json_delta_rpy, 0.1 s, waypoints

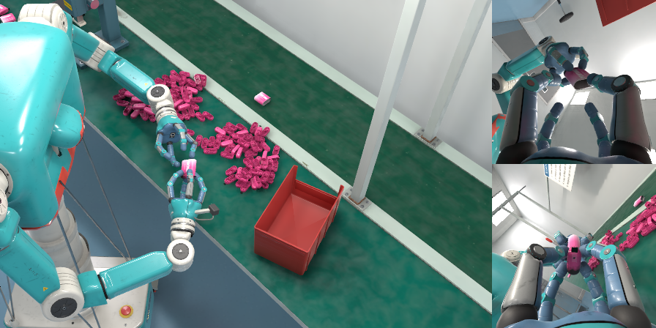R 406 19 157, 2 97 25, -28 24 -93, 20, tips 0 -17 121, 17 0 122, 0 17 122, -18 0 122. L 379 82 162, 35 -94 -1, 89 34 -31, 49, tips 0 32 123, 31 0 123, 0 -31 123, -31 0 123. Camera 539 -938 1376, 1 64 -77, 100 2 3

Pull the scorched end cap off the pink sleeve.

{"right": {"position": {"x": 0.1, "y": 0.0, "z": 0.1}, "rotation": {"roll": -1.8, "pitch": -1.0, "yaw": 0.5}, "grip": 0.05, "thumb": {"thumb_x": 0.0, "thumb_y": 24.6, "thumb_z": -16.7}, "index": {"index_x": -35.1, "index_y": 0.0, "index_z": -28.0}, "middle": {"middle_x": 0.0, "middle_y": -34.0, "middle_z": -27.0}, "ring": {"ring_x": 36.0, "ring_y": 0.0, "ring_z": -29.0}}, "left": {"position": {"x": -21.6, "y": 39.3, "z": 20.9}, "rotation": {"roll": -0.4, "pitch": -0.1, "yaw": 0.4}, "thumb": {"thumb_x": 0.0, "thumb_y": 0.4, "thumb_z": 0.1}, "index": {"index_x": 0.5, "index_y": 0.0, "index_z": 0.1}, "middle": {"middle_x": 0.0, "middle_y": -0.1, "middle_z": -0.8}, "ring": {"ring_x": -1.0, "ring_y": 0.0, "ring_z": -0.2}}}
